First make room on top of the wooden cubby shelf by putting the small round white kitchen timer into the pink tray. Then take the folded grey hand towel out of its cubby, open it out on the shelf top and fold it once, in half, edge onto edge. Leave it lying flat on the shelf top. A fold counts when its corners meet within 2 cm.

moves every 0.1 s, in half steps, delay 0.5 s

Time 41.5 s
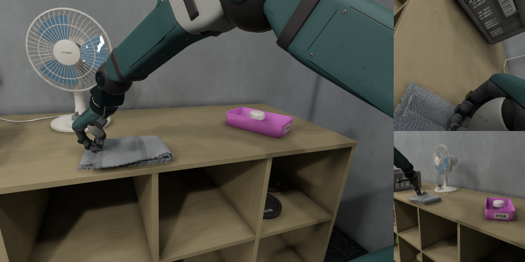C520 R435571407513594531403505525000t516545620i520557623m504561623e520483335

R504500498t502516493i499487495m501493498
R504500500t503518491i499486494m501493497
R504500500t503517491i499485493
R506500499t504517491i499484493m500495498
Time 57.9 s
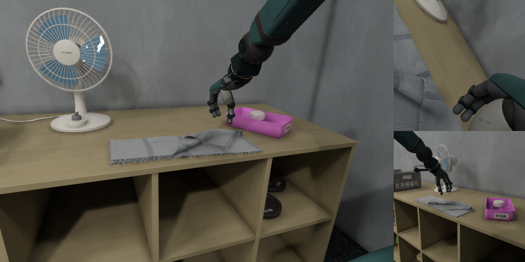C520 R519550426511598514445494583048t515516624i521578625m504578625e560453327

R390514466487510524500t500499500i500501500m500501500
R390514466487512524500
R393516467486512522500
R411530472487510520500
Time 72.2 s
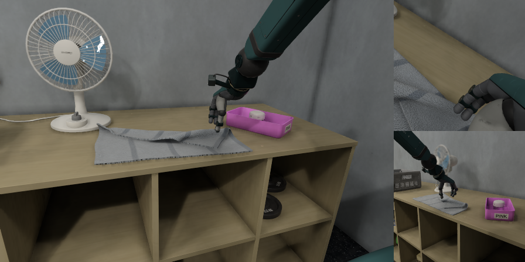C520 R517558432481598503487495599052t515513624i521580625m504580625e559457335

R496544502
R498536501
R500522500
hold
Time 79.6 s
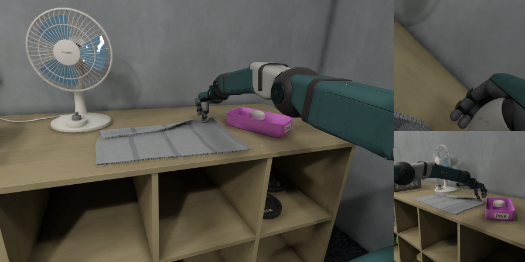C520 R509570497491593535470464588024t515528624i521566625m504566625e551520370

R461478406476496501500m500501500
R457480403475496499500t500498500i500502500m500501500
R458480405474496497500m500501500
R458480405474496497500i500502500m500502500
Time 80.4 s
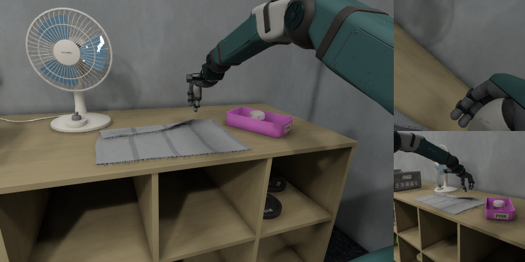C520 R499554473490598518468480593028t515525624i521568625m504568625e549488359

R484494472
hold
hold
hold
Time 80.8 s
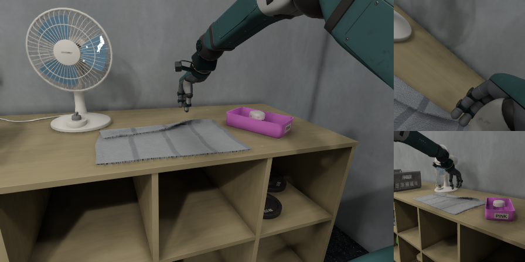C520 R492550454491600502465495594030t515525624i521570625m504570625e547477351

R494506478497498499500
R485514456495496498500
R478522431490494498500
R472528414488494497500
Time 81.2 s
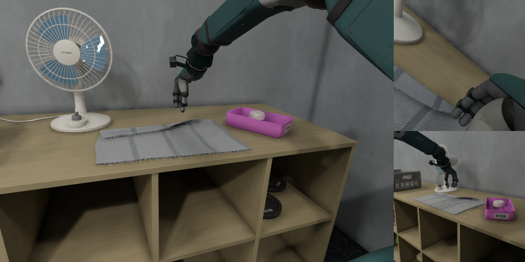C520 R489549449492600498465499594031t515524624i521570625m504570625e546474348

R468530402488492497500
R466532399487490495500t501501500
R466538403488490494500t501500500i500499500
R469542413489492496500
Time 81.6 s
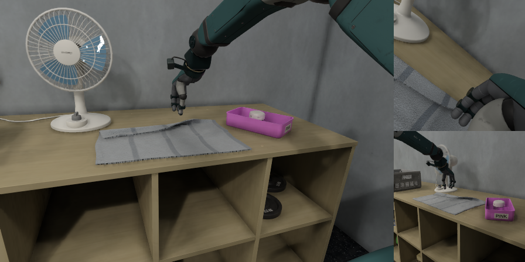C520 R487551443493600495463502593031t515524624i521570625m504570625e545472346

R479548439492494497500
R491554467
R496554487
R498544492
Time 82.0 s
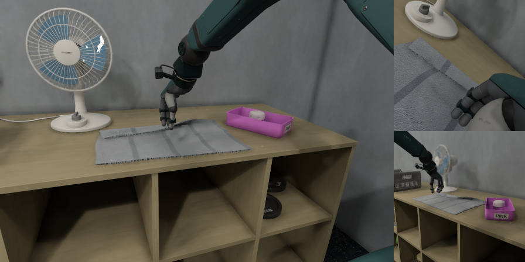C520 R481558423496599486458511590030t515524624i521570625m504570625e543466339

R506526484
R510510475
R514500469m500499500
R515500466498500501500
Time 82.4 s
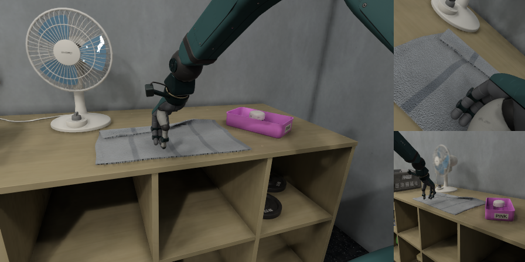C520 R478568412498598482455515588030t515524624i521569625m504570625e541466337

R516500468
R513498472
R506480481502500504500
R497458495507500505500
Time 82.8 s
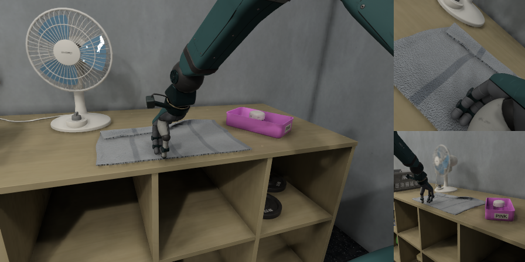C520 R479573408498598482455515588030t515524624i521569625m504570625e540466337

R482442513512502512500
R465442528515504517500
R442456546517504521500
R428474557518506523500
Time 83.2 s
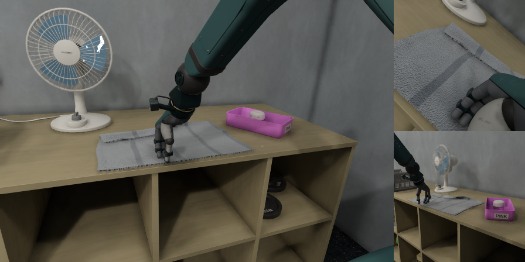C520 R482573402497598482455515588030t515524624i521569625m504569625e542463333

R418488564517506525500
R418490564518506527500
R421488563518506527500
R425490561515506526500
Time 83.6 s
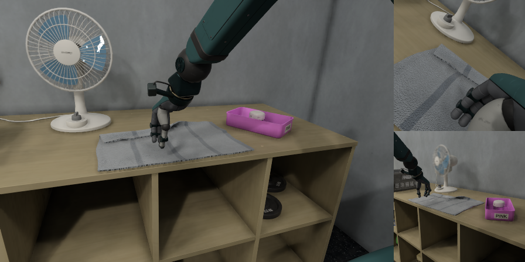C520 R477561406488599491456503590030t515524624i521569625m504569625e544459329

R439492548513504523500
R457494534511504517500
R477496518
hold
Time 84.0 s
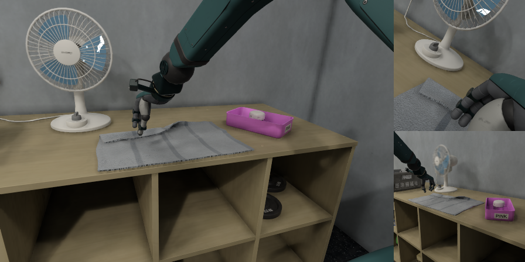C520 R460558419471596503460485591030t515524624i521569625m504569625e538465334

R498500501501500502500
hold
R499504503
R493516508506500504500
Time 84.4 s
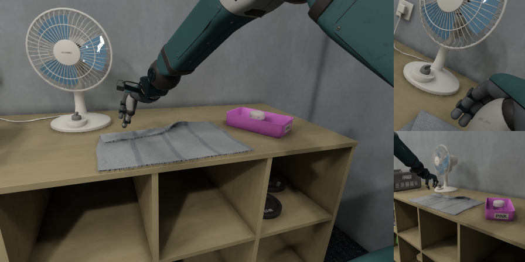C520 R448556428459590511466473590030t515524624i521569625m504569625e533474339

R485532514511498508500
R479548517513498509500
R482554518513498509500
R488552517511500508500
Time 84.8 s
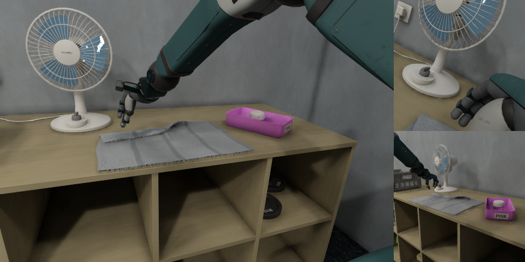C520 R448556429458590512466472590030t515524624i521569625m504569625e532474340

R494542514507500505500
R493524523508500503500
R488508535508500503500
R486502545508500503500
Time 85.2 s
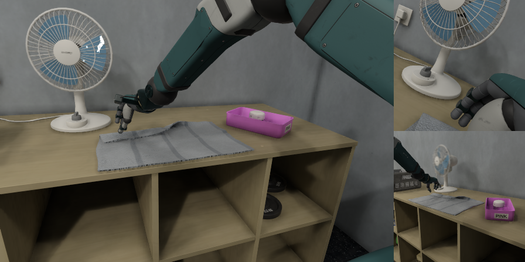C520 R444563432454587518467465587030t515524624i521569625m504569625e530479342

R483500548508502503500
R484498550508502503500
R484498550510500502500
R484498550510500502500
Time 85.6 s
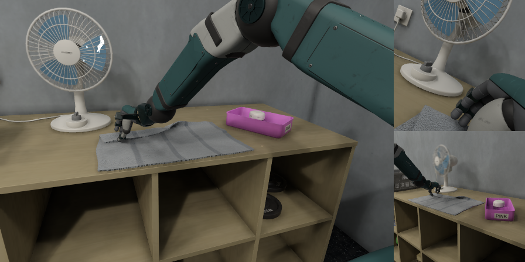C520 R442570436451584523468458585030t515524624i521569625m504569625e527487346

R483498553510502502500
R485500552508502503500
R486494549508502503500
R491472536507500501500
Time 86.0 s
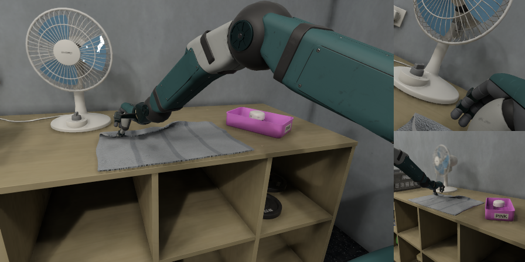C520 R438570446450582527469453583030t515524624i521569625m504569625e525496350

R495448518
R504432489497500499500
R513434463489500496500t500499500i500501500m500501500
R523452433482500495500
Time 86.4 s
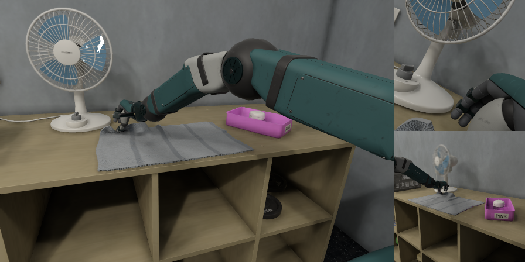C520 R435570457449580532470448580030t515524624i521569625m504569625e524509354

R531476412476500492500i500502500m500502500
R532490402473500491500i500501500m500501500
R533492399472500489500t500499500i500501500m500501500
R533494399472500489500
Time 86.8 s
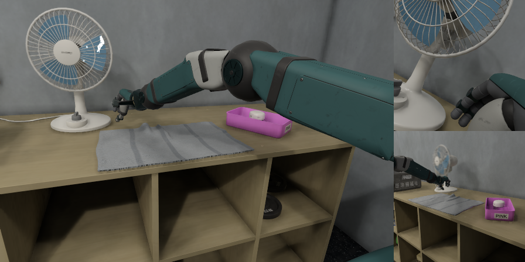C520 R434560459450580533470448580030t515524624i521569625m504569625e524510355

R533494398472500489500t500499500i500501500m500501500
R533494398474500488500
R532492400473500486500t500499500i500501500m500501500
R530494401473500486500
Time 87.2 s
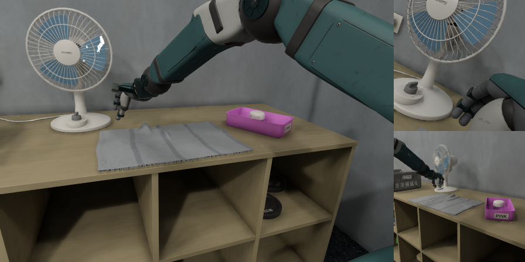C520 R441554440453586520468463587032t515523624i521571625m504571625e528486347

R528494406476500487500t500499500i500501500m500501500
R523496424481500489500
R516496446487500491500
R508500470491500495500
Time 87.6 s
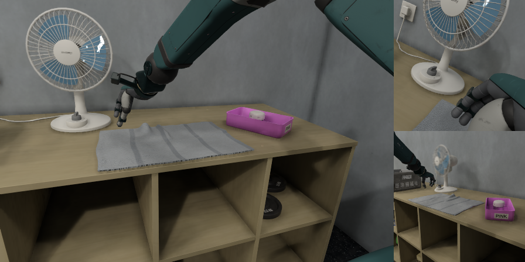C520 R448553419460591504466481592034t515523624i521572625m504572625e533471336

R501500488496500497500
hold
hold
R494502519503500501500
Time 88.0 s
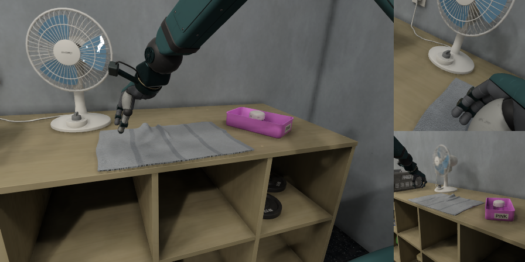C520 R454552402466594491465497594036t515522624i521572625m504573625e538461327

R488506544507498501500
R480512570512498503500
R476512587518498505500
R475514599520498504500
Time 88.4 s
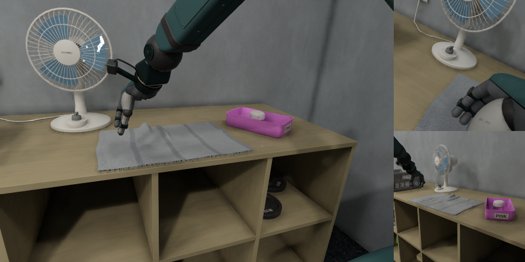C520 R454552400468594488465500594036t515522624i521573625m504573625e539460326

R475516603520498504500
R473516604521498506500
R471514605522498505500
R471514605522498505500
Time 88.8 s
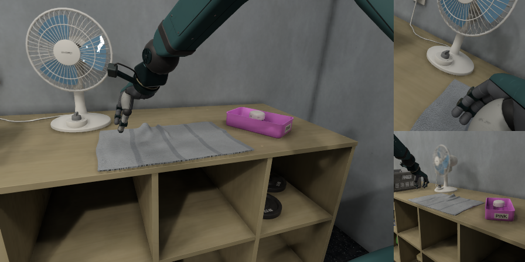C520 R451554410467594494464494593036t515522624i521573625m504573625e536464330

R473516604521498503500
R474518602521498503500
R477524594521498503500
R483536566517498503500
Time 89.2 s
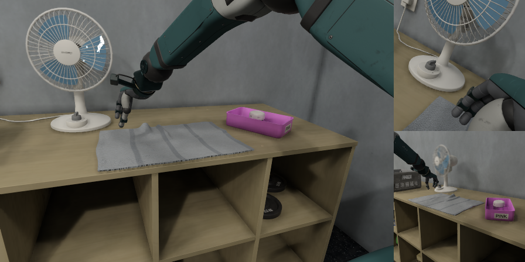C520 R445557431465593506463480591036t515522624i521573625m504573625e531477341

R491548537511500504500
R495548518
R497544508504500503500
R492526497503498501500
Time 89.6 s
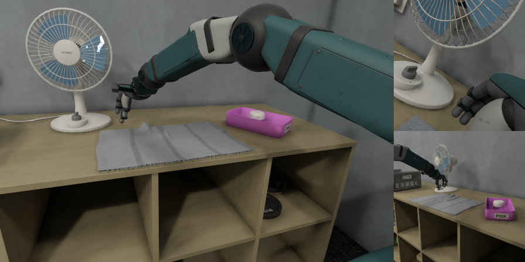C520 R439560452464591518461468586036t515522624i521573625m504573625e526497351

R486508489
R481500485502496499500
R481502483502496499500
R481500483501496497500
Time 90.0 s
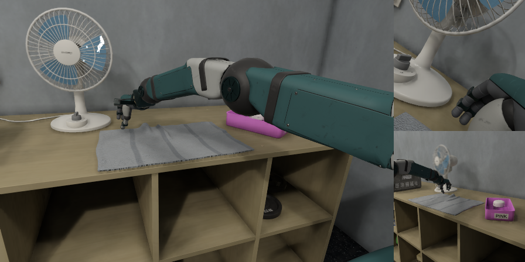C520 R437569460462590523462462584036t515522624i521573625m504573625e524516356

R483496484501496497500
R490480489499498498500
R497460493497500499500
R505440482493500499500
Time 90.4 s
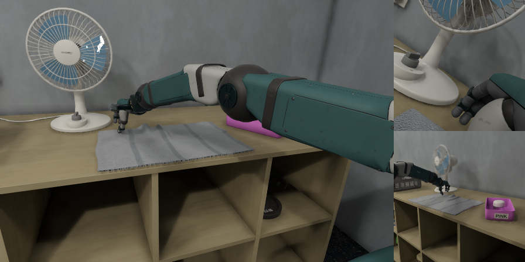C520 R434571457462589524460461583036t515522624i521573625m504573625e523519355

R512436465489502496500
R524450439486502498500
R533474417481504498500
R538486404479504499500
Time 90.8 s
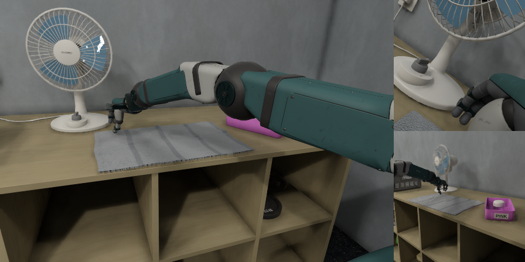C520 R432569455463590523457462582036t515522624i521573625m504573625e522518354

R540488403479504499500
R538490404479504497500
R538492404479504497500
R537492402479504497500
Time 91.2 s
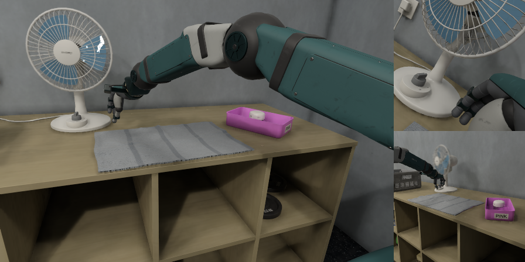C520 R435558446464592516458468585036t515522624i521573625m504573625e524500351

R538490404479504497500
R535490407480504496500
R531492414482504495500
R526494430485502496500
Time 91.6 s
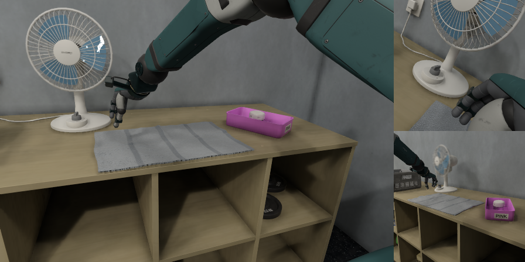C520 R443556425464593505461481590036t515522624i521573625m504573625e529478341

R518496449489502496500
R507498472
R501500488496500497500
R499500498
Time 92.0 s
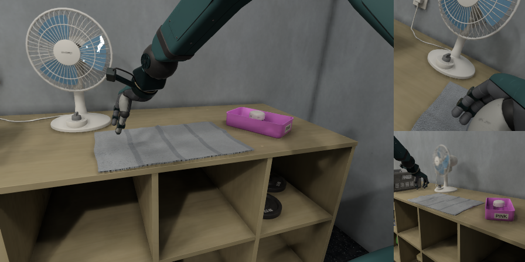C520 R451554406465594493464493593036t515522624i521573625m504573625e535465331

hold
R500502500t500501500i500499500
R499518498502500504500t500500501m500499500
R497536499505500506500t500501500m500499500
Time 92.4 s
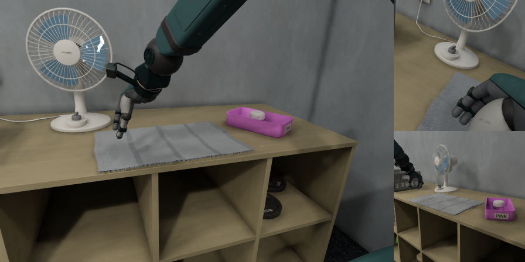C520 R454553397467594488464499593036t515522624i521573625m504573625e539459325

R496556497508498507500t500504500i500497500m500498500
R496568497508498507500t500501500i500499500m500499500
R498564496
R499552498
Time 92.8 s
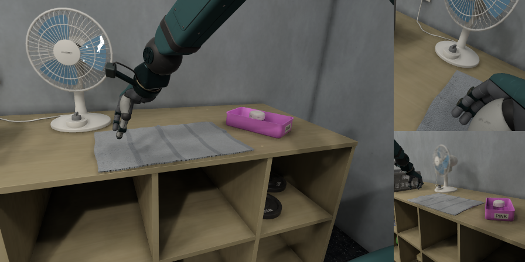C520 R454554397467594488464500593036t515522624i521572625m504573625e539459325

R500540500501500502500
R500532500
R500520500
hold
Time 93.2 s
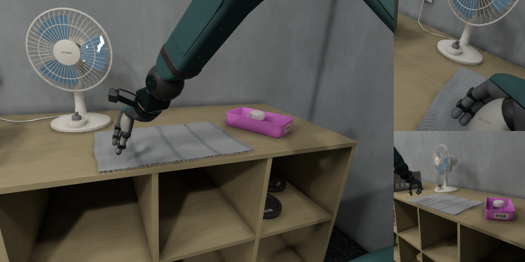C520 R453565396463593492464494593032t515524624i521570625m504571625e536463327

hold
R501502502t500504500i500495500m500495500
R501502502501500502500t500505500
R500502504t500505500i500495500
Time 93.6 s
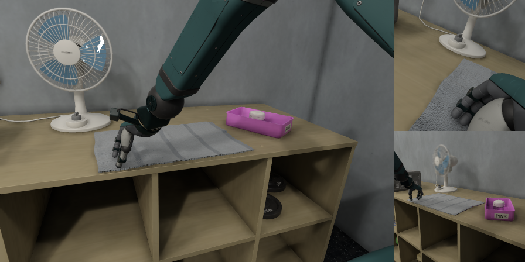C520 R453573396462592492464493593033t515523625i521571625m504571625e532467330

R500502504501500502500t500505500i500495500m500495500
R500502504t500505500i500495500
Rt500505500i500495500m500496500
R499504503500500500500t499505500i500495500m500495500
R500504504t499505500i500495500
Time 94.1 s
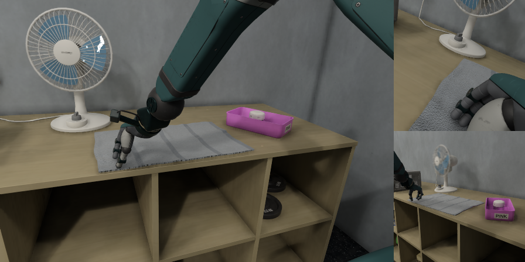C520 R453573396462592493464492593027t515526625i521567625m504568625e532467331

R500504504t500505500i500495500m500495500
R499504503t500506500i500494500m500495500
R499504503t500506500i500494500
R499504503t500506499i500494499m500495500
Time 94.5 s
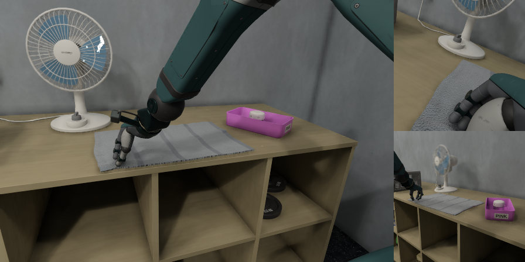C520 R453573397461592494464491593016t516531625i521561625m504564625e532467331

Rt500508499i500492498
R501502502t500504499i500495499m500498500
R498492505t501515495i499489496m500497498
R494480514498502501500t502528488i497481492m500492496
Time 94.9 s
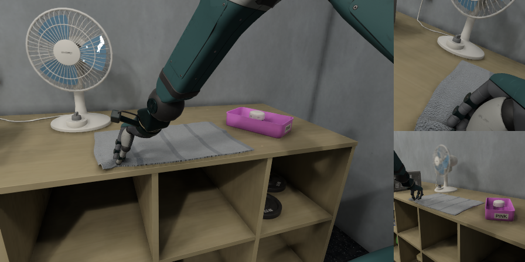C520 R453573398461592494464491593005t515537625i521556626m505559625e532468332

R488464521t503536482i497476488m500490494
R489456523500502500500m500490495
R489456523i495478489
R492466520t505530485
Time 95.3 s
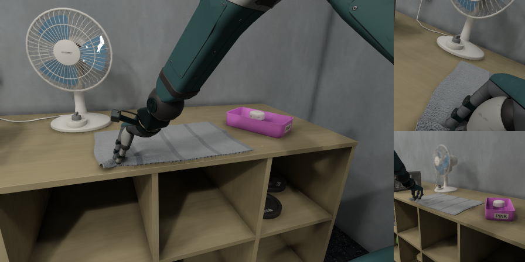C520 R453573399461592494464491593002t516537626i522554627m505556626e532468332

R496482511
hold
hold
R500500500
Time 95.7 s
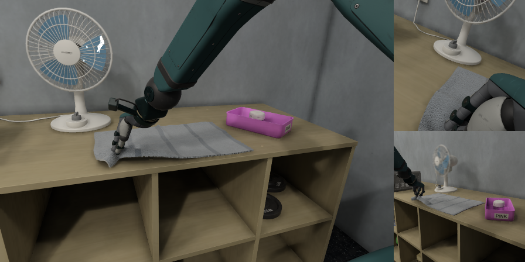C520 R451567402461592494466491593000t514543624i521545623m504556625e533467331

hold
hold
hold
hold
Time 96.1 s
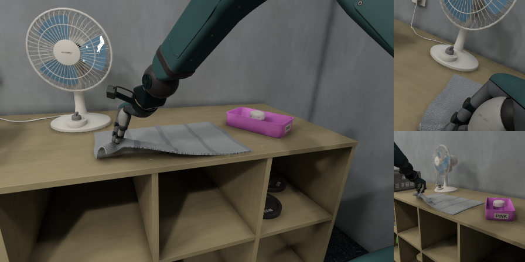C520 R450563405461592495466491594000t512544623i520544623m503557625e534466331

hold
R492484515502500499500
R484468532504498498500
R477452549505498497500
R472444558508498498500
R469450568510496497500
R465468575510496497500
R463500576510496497500
R464532573510496497500
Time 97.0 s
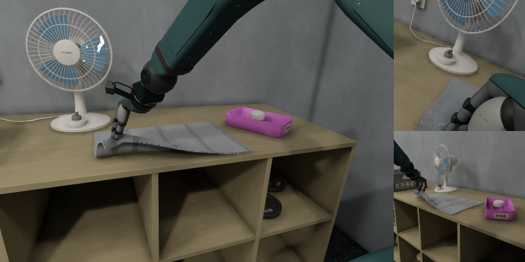C520 R448560408461592495465490593000t511544623i520544623m503558625e533467332

R469554568510496497500
R471562565510496497500
R475560559
R475558554506500499500
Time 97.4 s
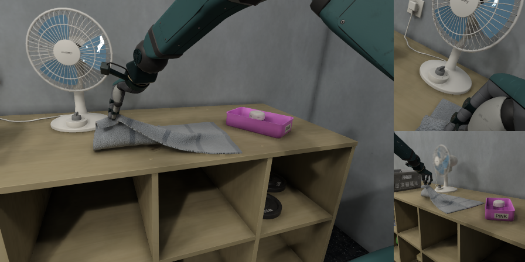C520 R442550422464593500463486592000t511545623i520544623m503558626e531473337

R480548545
R483538535
R492520520
hold
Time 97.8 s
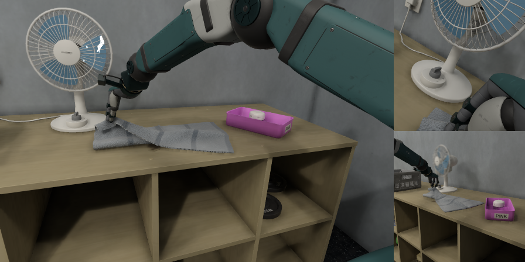C520 R435559436466594504460481590000t511545623i520544623m503558626e524491346

R501498502
hold
hold
hold
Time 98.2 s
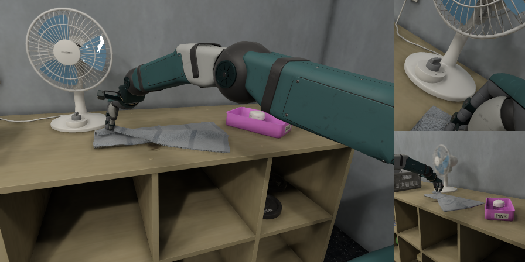C520 R431569445467594506459480589000t511545623i520544623m503558626e521513352

R499498512502502504500t507525488i499489494m502488495
R498498523506504508500t505512495i500499499m502493497
R497500526512502510500t504492500i501514502m501503499
R492496524514500511500t503491501i501515503m501500499
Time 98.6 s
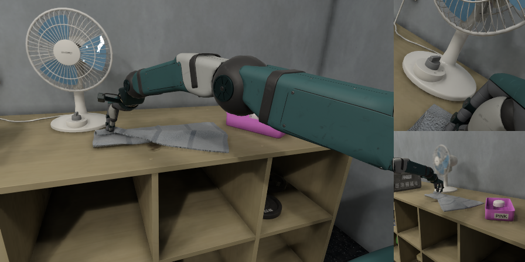C520 R431570446467594507459479589000t511545623i520544623m503558626e520516353

R491496522517500512500t504481501i501518502m500507499
R489498523520498513500t503484501i500515501m500508500
R491498522522498514500t501492500i500508500m500506500
R490498520521498512500t500499500i500503500
